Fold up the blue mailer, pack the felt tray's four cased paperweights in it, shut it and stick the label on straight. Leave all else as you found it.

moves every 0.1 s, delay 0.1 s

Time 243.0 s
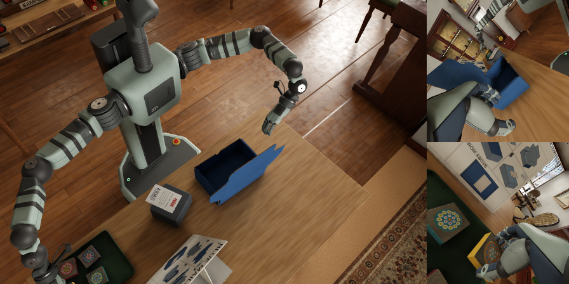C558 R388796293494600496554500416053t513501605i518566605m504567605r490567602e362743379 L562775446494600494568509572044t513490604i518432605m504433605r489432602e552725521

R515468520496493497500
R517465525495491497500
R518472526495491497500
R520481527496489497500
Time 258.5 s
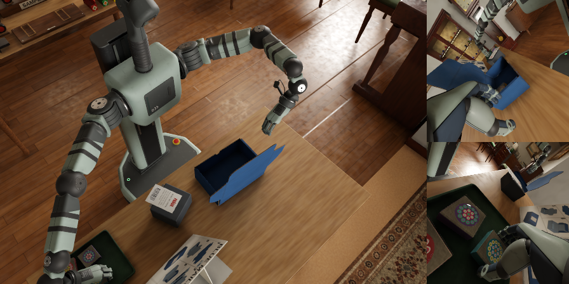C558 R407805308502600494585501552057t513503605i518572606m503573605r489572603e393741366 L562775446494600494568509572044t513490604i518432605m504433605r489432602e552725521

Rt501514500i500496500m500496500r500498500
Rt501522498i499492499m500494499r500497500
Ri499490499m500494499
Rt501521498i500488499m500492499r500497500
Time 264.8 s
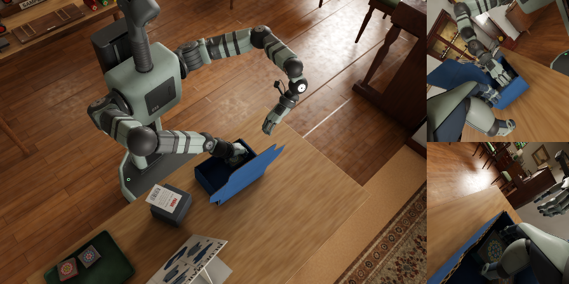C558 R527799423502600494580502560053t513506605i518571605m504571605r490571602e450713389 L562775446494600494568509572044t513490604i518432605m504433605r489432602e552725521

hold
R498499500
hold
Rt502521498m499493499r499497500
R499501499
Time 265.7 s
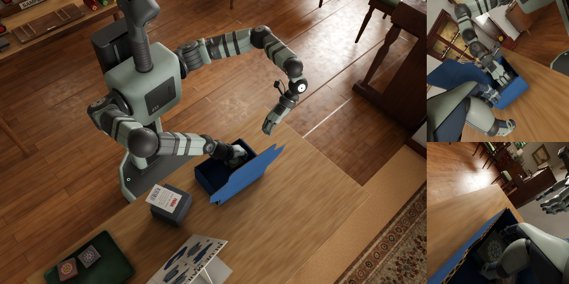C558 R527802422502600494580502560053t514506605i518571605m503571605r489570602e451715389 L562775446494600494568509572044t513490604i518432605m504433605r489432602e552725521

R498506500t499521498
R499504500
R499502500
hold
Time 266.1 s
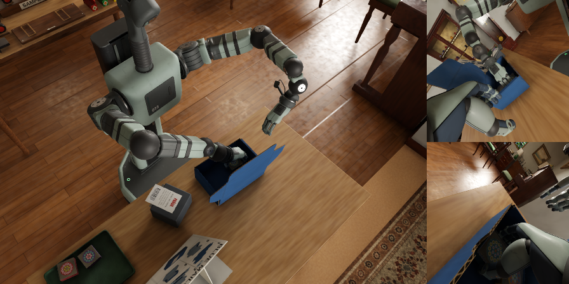C558 R527805422502600494580502560053t514506605i518571605m502571605r489570602e452717388 L562775446494600494568509572044t513490604i518432605m504433605r489432602e552725521

hold
R498500500t499513499i500493500m500496499r500498500
Rt500502500i500499500m500499500r500499500
Rt500499500i500501500m500501500r500501500
R499500500
Rt500499500i500501500m500501500r500502500
Ri500501500m500501500
Rt500496500i500504500m500504500r500504500
Rt500495500i500507500m500507500r500508500
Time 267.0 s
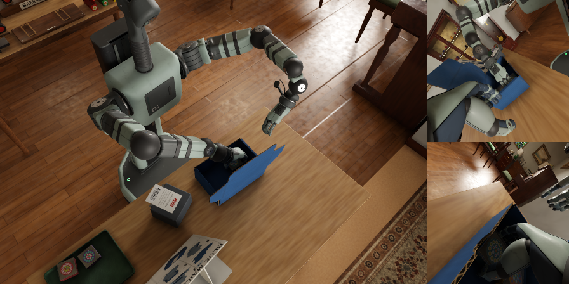C558 R527806422502600494580502560057t514503605i518573605m502573605r489572602e452717388 L562775446494600494568509572044t513490604i518432605m504433605r489432602e552725521

Rt499496500i500505500m501506500
Rt499499500
hold
Rr501500500
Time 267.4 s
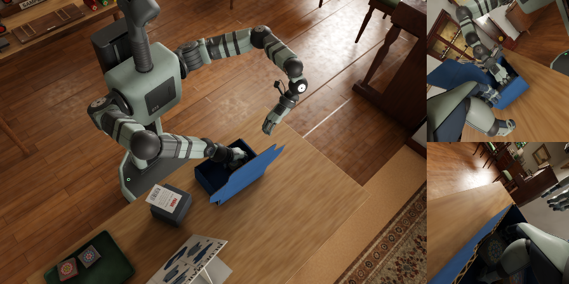C558 R527806422502600494580502560068t513498605i518579605m503579605r489580602e452717388 L562775446494600494568509572044t513490604i518432605m504433605r489432602e552725521

R498493500
R499476500e493490500
R498460498500500499500
R495454494499500498500
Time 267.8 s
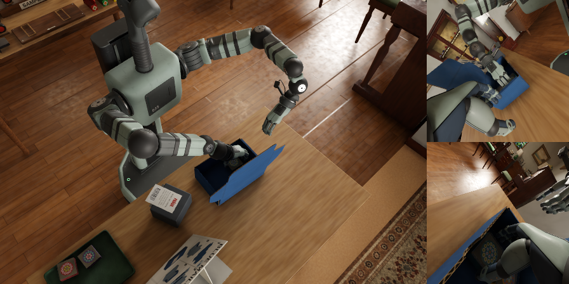C558 R527799422502600494580502560068t513499605i518579605m503579605r490580602e450715388 L562775446494600494568509572044t513490604i518432605m504433605r489432602e552725521

R491458491498499497500
R487470488
R482481485499500499500
R476490481500500500500
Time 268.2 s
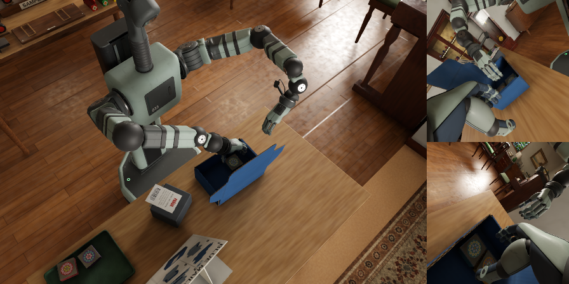C558 R523784418506600492579500561068t513499605i518579605m503579605r490580602e441705388 L562775446494600494568509572044t513490604i518432605m504433605r489432602e552725521

R469493478501499500500
R463494475501499501500e463500482
R458494473501499501500
R456496471501500501500
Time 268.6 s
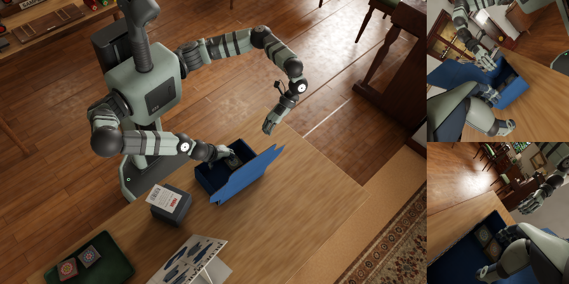C558 R509781408505600493579500562068t513499605i518579605m503579605r490580602e427703382 L562775446494600494568509572044t513490604i518432605m504433605r489432602e552725521

R456497470502500501500
R457497470
R459497469501499502500
R462498470
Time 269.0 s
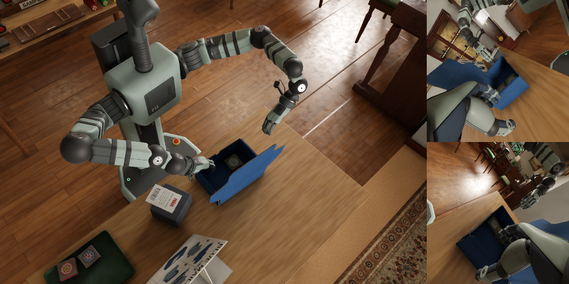C558 R490779395505600495579499562068t513499605i518579605m503579605r490580602e407704378 L562775446494600494568509572044t513490604i518432605m504433605r489432602e552725521

R463498470500499501500
R464497469e468510500
R464497467500499500500
R463498465
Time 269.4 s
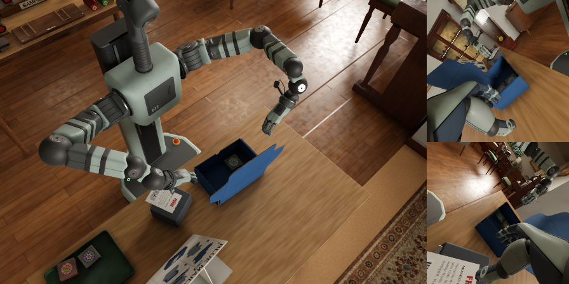C558 R475778381504600496578500563068t513499605i518579605m503579605r490580602e391708377 L562775446494600494568509572044t513490604i518432605m504433605r489432602e552725521

R463498465499499501500
R463498466499498501500
R463498467
R463499468500499500500
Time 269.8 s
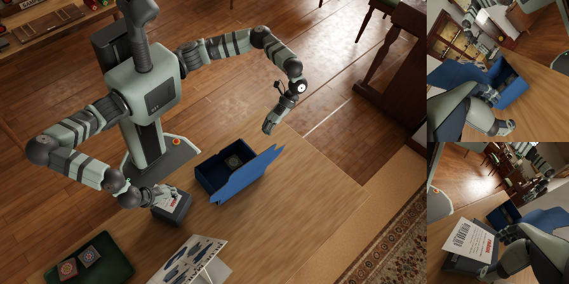C558 R458778366504600496576500565068t513499605i518579605m503579605r490580602e380711379 L562775446494600494568509572044t513490604i518432605m504433605r489432602e552725521

R461499468
R460498469500499501500
R459499471499498501500e500496502
R459502472499498501500
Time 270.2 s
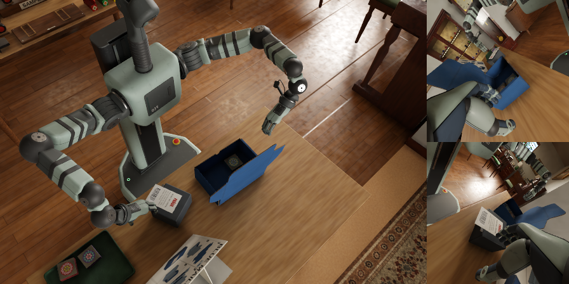C558 R441778352504600496575499566068t513499605i518579605m503579605r490580602e375711382 L562775446494600494568509572044t513490604i518432605m504433605r489432602e552725521

R458504474500498501500
R458506475500498501500
R458507477499498501500
R460509478499498500500
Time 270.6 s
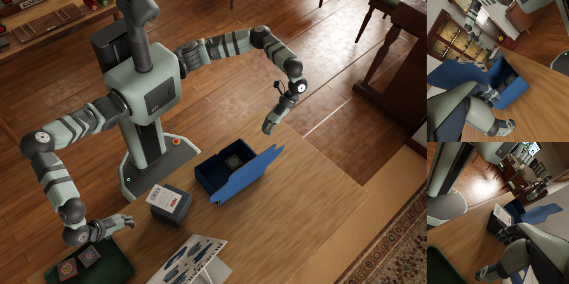C558 R423780341504600496573499568068t513499605i518579605m503579605r490580602e376709382 L562775446494600494568509572044t513490604i518432605m504433605r489432602e552725521

R463510479499498500500
R467512482500498501500
R472512485500498501500e508507492
R476513488
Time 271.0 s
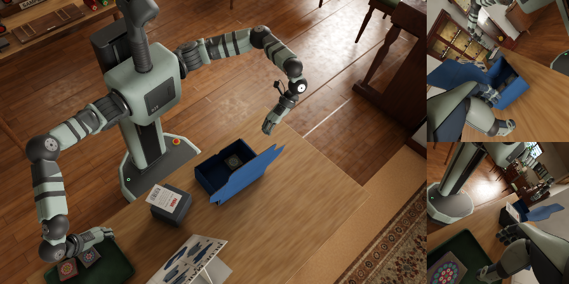C558 R408785332504600496571500570068t513499605i518579605m503579605r490580602e380710379 L562775446494600494568509572044t513490604i518432605m504433605r489432602e552725521

R479515490499500501500
R483518491
R487519493499500501500e499514494
R490517495
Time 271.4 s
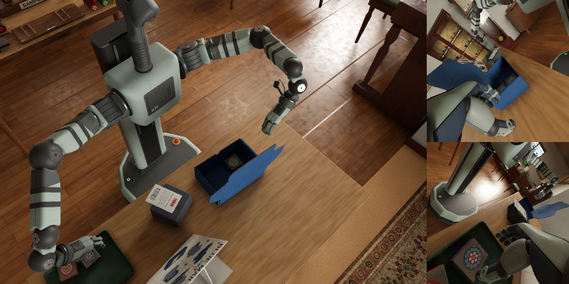C558 R399792327503600496571501571068t513499605i518579605m503579605r490580602e381715376 L562775446494600494568509572044t513490604i518432605m504433605r489432602e552725521

R492512497
R496506499499500500500
R499501501
hold
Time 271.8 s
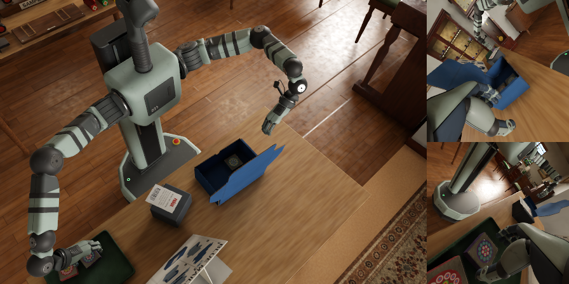C558 R396797325503600495570502571068t513499605i518579605m503579605r490580602e381719375 L562775446494600494568509572044t513490604i518432605m504433605r489432602e552725521

hold
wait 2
R501499502
hold
R501499502
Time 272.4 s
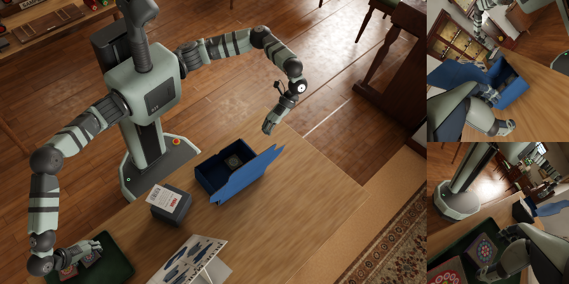C558 R397797326503600495570502571068t513499605i518579605m503579605r490580602e381719375 L562775446494600494568509572044t513490604i518432605m504433605r489432602e552725521

hold
hold
R498506502
R497513502
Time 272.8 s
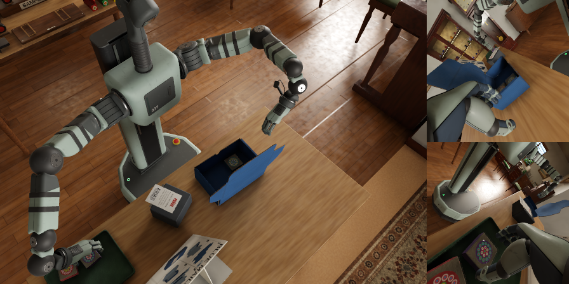C558 R397797326503600495570502571068t513499605i518579605m503579605r490580602e381719375 L562775446494600494568509572044t513490604i518432605m504433605r489432602e552725521

R498515502
R499513501
R499509501
R500506501
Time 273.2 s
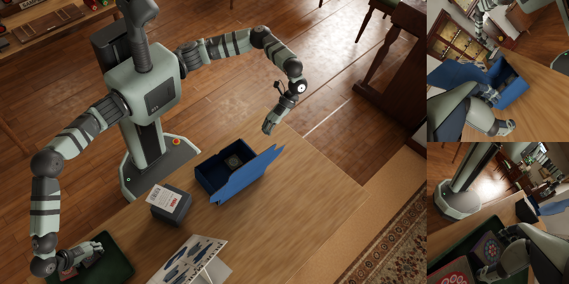C558 R396803326503600495570502571068t513499605i518579605m503579605r490580602e380722374 L562775446494600494568509572044t513490604i518432605m504433605r489432602e552725521

R500503501
R500501502
R500500502
hold
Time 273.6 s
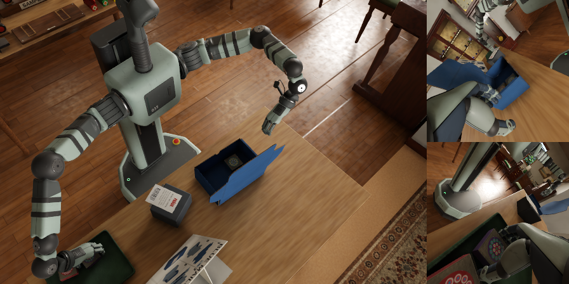C558 R396805326503600495570502571068t513499605i518579605m503579605r490580602e380724373 L562775446494600494568509572044t513490604i518432605m504433605r489432602e552725521

hold
Rt500503500i500497500m500497500r500497500
Rt500504500i500495500m500495500r500496500
Rt500504500i500495500r500496500
Rt500504500i500495500m500495500r500496500
Rt500504500i500501500m500495500r500496500
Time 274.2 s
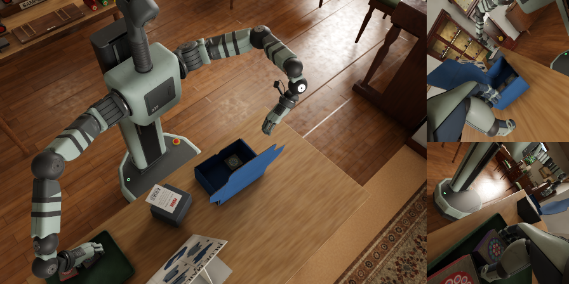C558 R396805326503600495570502571059t513503605i518575605m503575605r490576602e380724373 L562775446494600494568509572044t513490604i518432605m504433605r489432602e552725521

Rt500504500i500501500m500495500r500496500
Rt500499500i500499500m500499500r500495500
Rt500507500i500493500m500499500r500495500
Rt500516499i500489499m500496499r500499500
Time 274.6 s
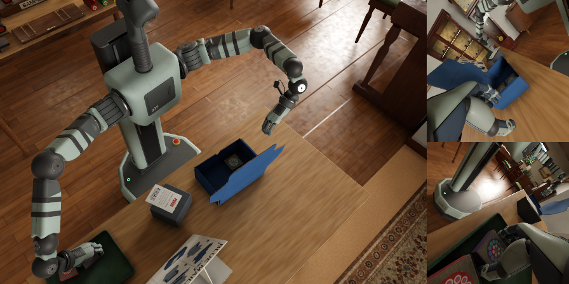C558 R396805326503600495570502571057t513504605i518574605m503573605r490572602e380724373 L562775446494600494568509572044t513490604i518432605m504433605r489432602e552725521

Rt501521498i500488499m500494499r500497499
hold
Rt501521497i499487499m500493499
Rr500496500
hold
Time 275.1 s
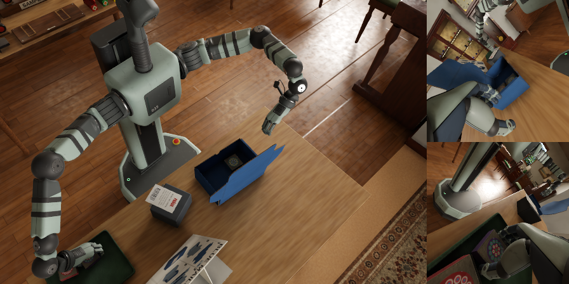C558 R396805326503600495570502571053t514506604i518571605m503572605r490571602e380724373 L562775446494600494568509572044t513490604i518432605m504433605r489432602e552725521

hold
hold
R500497501t499521498
R500495501
R500491501
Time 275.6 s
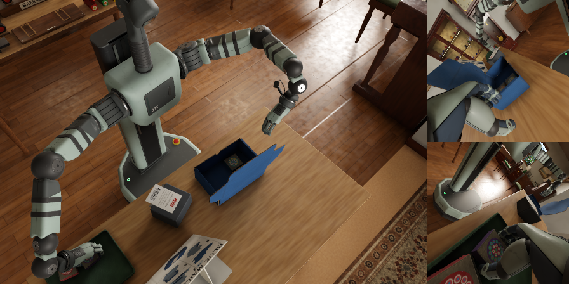C558 R396805326503600495570502571053t514506604i517571605m503571605r489571602e380723373 L562775446494600494568509572044t513490604i518432605m504433605r489432602e552725521

R500487502
R500483502
R500481502
R500484501
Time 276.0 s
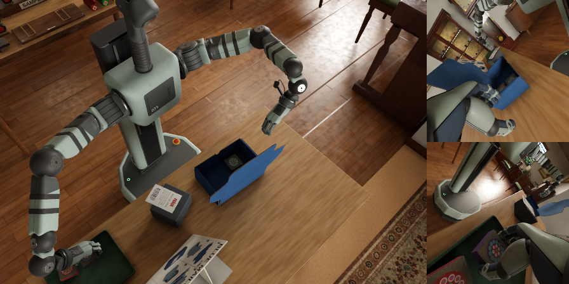C558 R396799326503600495570502571053t513506604i517571605m503571605r489571602e380720374 L562775446494600494568509572044t513490604i518432605m504433605r489432602e552725521

hold
R499497501
hold
hold
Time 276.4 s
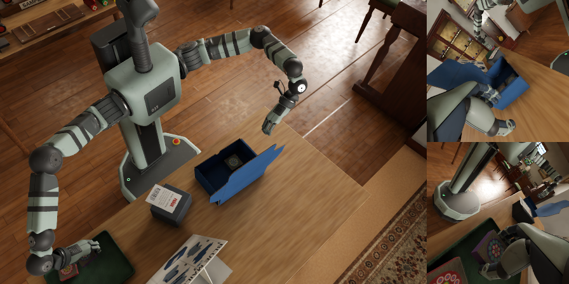C558 R396797326503600495570502571053t513506604i517571605m503571605r489571602e380718375 L562775446494600494568509572044t513490604i518432605m504433605r489432602e552725521

R508479505
R516461509
R521461513500501500500
R524473516500502500500
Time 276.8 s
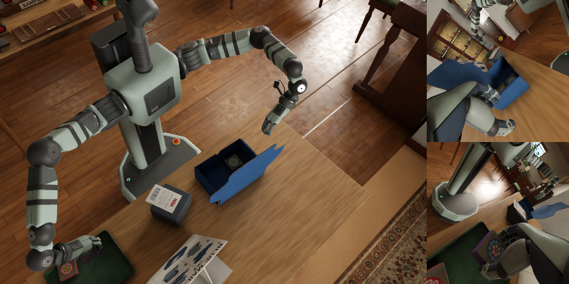C558 R401787328503600495570502571053t513506604i517571605m503571605r489571602e381713378 L562775446494600494568509572044t513490604i518432605m504433605r489432602e552725521

R528482518
R533486520500502500500
R538488522
R540489524500502500500
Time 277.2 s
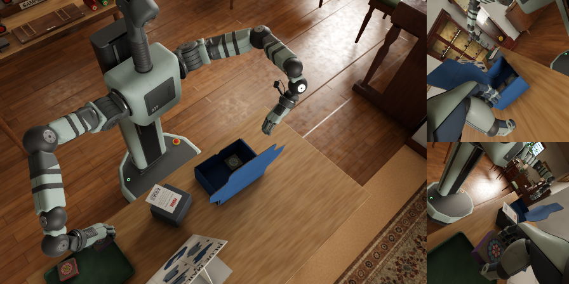C558 R414779335502600494573502569053t513506604i517571605m503571605r489571602e380704383 L562775446494600494568509572044t513490604i518432605m504433605r489432602e552725521

R541491526
R542493528500502499500
R542494528500502499500e497502499
R541496528t499522497i501488499
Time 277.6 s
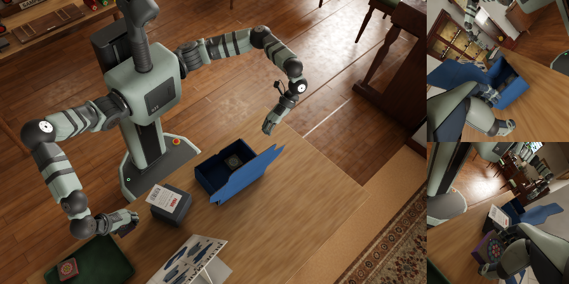C558 R432776346502600494574502567053t513506604i517571605m503571605r489571602e379701386 L562775446494600494568509572044t513490604i518432605m504433605r489432602e552725521

R540498529500501500500
R539498531500502500500
R538498533
R539498535500501499500
